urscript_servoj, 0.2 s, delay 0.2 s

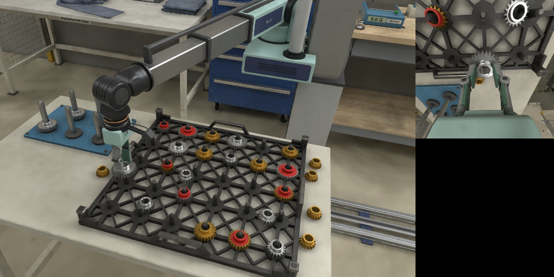R joints -70 89 218 224 0 -89 70, 364 844 97, 0 0 -100, 0 100 0, 34. Torso joints 655. Base. Camera -51 1482 736, 20 -77 -60, -96 -28 4
servoj([-1.2140, 1.5481, 0.218, 0.224, 0.0034, -1.5520, 1.2148])
rq_move(166)
set_torso([0.655])
set_base([0.000, 0.000, 0.0000])

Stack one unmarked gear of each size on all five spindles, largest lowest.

servoj([-1.1294, 1.5889, 0.213, 0.219, 0.0034, -1.5928, 1.1306])
rq_move(214)
set_base([0.000, 0.000, -0.0001])
